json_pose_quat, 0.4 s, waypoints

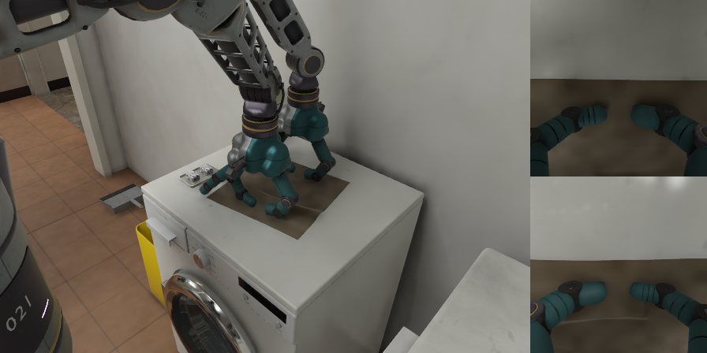R 532 429 853, 0 0 -100, -82 57 0, 32, tips 0 -31 208, 37 164 207, 0 28 211, -37 164 207. L 647 595 852, 1 1 -100, 82 -58 0, 32, tips 0 32 207, 37 -164 206, 0 -29 210, -37 -164 206. Camera 541 -377 1506, 0 83 -56, 100 0 0
{"right": {"position": [0.532, 0.429, 0.853], "rotation": [0.001, 0.464, -0.886, -0.001], "gripper": 0.032, "thumb": [0.000, -0.031, 0.208], "index": [0.037, 0.164, 0.207], "middle": [0.000, 0.028, 0.211], "ring": [-0.037, 0.164, 0.207]}, "left": {"position": [0.647, 0.595, 0.852], "rotation": [0.002, -0.888, -0.460, -0.008], "gripper": 0.032, "thumb": [0.000, 0.032, 0.207], "index": [0.037, -0.164, 0.206], "middle": [0.000, -0.029, 0.210], "ring": [-0.037, -0.164, 0.206]}}

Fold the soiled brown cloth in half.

{"right": {"position": [0.531, 0.428, 0.850], "rotation": [0.002, 0.464, -0.886, 0.000], "gripper": 0.018, "thumb": [0.000, -0.026, 0.208], "middle": [0.000, 0.022, 0.210]}, "left": {"position": [0.647, 0.595, 0.850], "rotation": [0.002, -0.888, -0.460, -0.006], "gripper": 0.020, "thumb": [0.000, 0.026, 0.208], "middle": [0.000, -0.022, 0.210]}}
